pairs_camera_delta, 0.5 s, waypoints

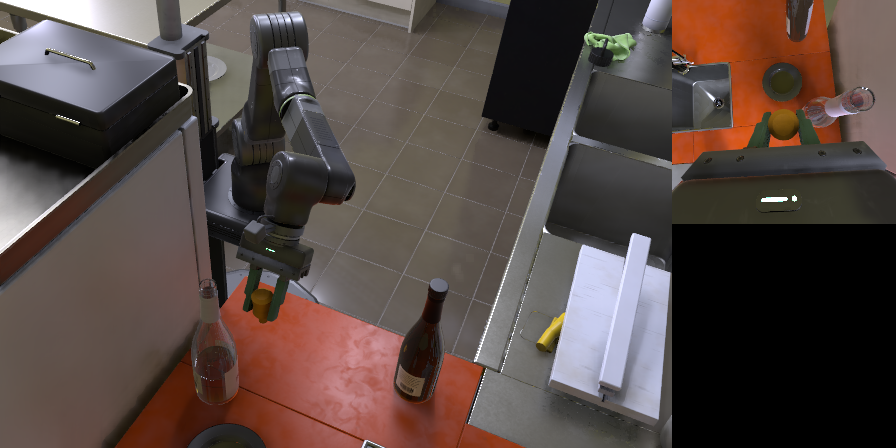R -122 138 1080, -26 94 22, -91 -32 27, 34. Camera 1106, 7 -73 -68

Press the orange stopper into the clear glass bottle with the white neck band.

position x=-10 y=-67 z=-57 rotation rx=+0.4 ry=-4.9 rz=-4.4 grip=-9
